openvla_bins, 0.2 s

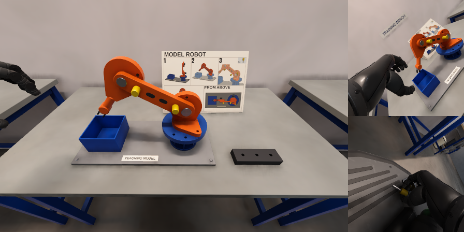R 116 789 558, 8 83 55, 84 -35 41, 19, tips 15 30 124, 24 64 125, 7 64 125, -10 40 66, -21 39 59. L -304 -21 242, 17 43 89, -39 86 -33, 60, tips 15 -9 124, 21 -84 125, 5 -84 125, -12 -85 121, -27 -87 109. Base. Head 0 29. Camera 1230, 0 -75 -66

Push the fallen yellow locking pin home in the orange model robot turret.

128 128 128 128 128 128 22 129 136 126 127 124 127 127 125 127 128 128 126 128 128 126 128 128 128 128 128 128 159 128 128 128 128 128 128 128 128 128 128 128 128 128 128 128 128 128 128 128 128
